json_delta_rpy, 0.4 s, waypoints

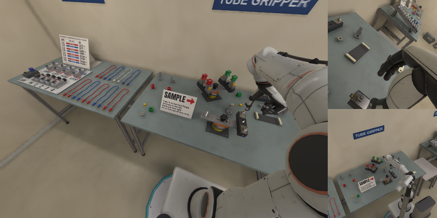R 559 -135 196, 2 0 -100, 17 -99 0, 60, tips 22 26 177, 33 107 178, 9 107 178, -14 57 93, -30 55 84. Base. Camera 13 186 643, 61 25 -76, 38 -93 0

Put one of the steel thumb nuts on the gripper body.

{"arm": {"position": {"x": 136.2, "y": -86.5, "z": -26.9}, "rotation": {"roll": -0.1, "pitch": 0.1, "yaw": 22.8}, "thumb": {"thumb_x": 0.1, "thumb_y": 0.1, "thumb_z": 0.0}, "index": {"index_x": 0.0, "index_y": 0.1, "index_z": 0.0}, "ring": {"ring_x": 0.0, "ring_y": -0.1, "ring_z": 0.0}, "little": {"little_x": 0.2, "little_y": 0.2, "little_z": 0.0}}, "base": {"forward": -0.2, "left": 0.0, "turn_left": 0.0}}
